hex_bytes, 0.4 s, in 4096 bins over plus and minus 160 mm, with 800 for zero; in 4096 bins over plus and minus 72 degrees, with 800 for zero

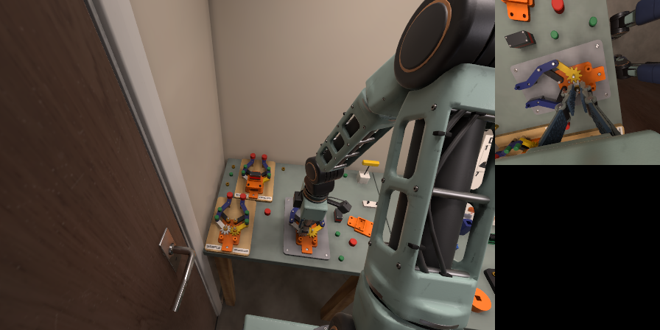R 178 688 376, 0 100 0, -14 0 -99, 12. Base. Camera 1537, 0 73 69, 100 0 0

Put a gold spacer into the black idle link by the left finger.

8007FF805800800800CD2800800800
